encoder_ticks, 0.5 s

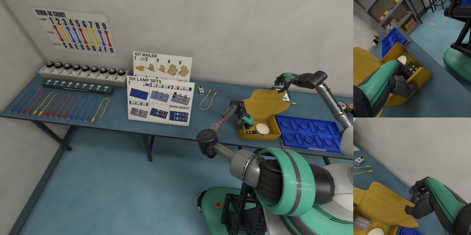R joints 68 15 -49 92 27 -91 44, 590 -9 1116, 15 1 -99, 98 10 15, 36, tips 15 21 124, 21 72 125, 4 73 126, -13 73 121, -27 75 109. L joints 49 39 -58 84 91 -70 -68, 462 112 853, 1 0 -100, 12 99 0, 3, tips 16 -35 123, 20 -55 125, 3 -52 124, -12 -49 121, -26 -50 109. Torso joints 315. Base. Camera -142 527 1746, 58 2 -82, 10 -99 5
2824,2215,1488,3095,2350,1014,2547,36,15,21,124,21,72,125,4,73,126,-13,73,121,-27,75,109,2607,2497,1385,3009,3086,1251,1279,3,16,-35,123,20,-55,125,3,-52,124,-12,-49,121,-26,-50,109,315,0,0,2048

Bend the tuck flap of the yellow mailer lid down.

2784,2214,1472,3073,2328,1060,2553,36,15,21,124,21,72,125,4,73,126,-13,73,121,-27,75,109,2604,2492,1382,2998,3085,1251,1269,0,13,-70,105,19,-30,112,4,-43,119,-11,-48,119,-26,-50,109,315,0,0,2048
